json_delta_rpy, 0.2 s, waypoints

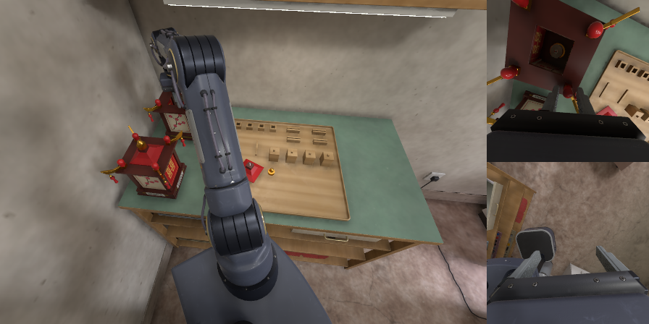R 342 -463 348, 0 0 -100, 0 -100 0, 110. L 107 736 201, 1 -1 -100, 95 -32 1, 33. Base. Head 62 55. Camera 5 65 722, 27 51 -82, 88 -47 0

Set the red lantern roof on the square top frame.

{"right": {"position": {"x": 0.1, "y": 0.3, "z": 0.1}, "rotation": {"roll": 0.1, "pitch": 0.0, "yaw": 0.0}}, "left": {"position": {"x": -1.9, "y": -5.1, "z": 9.0}}}
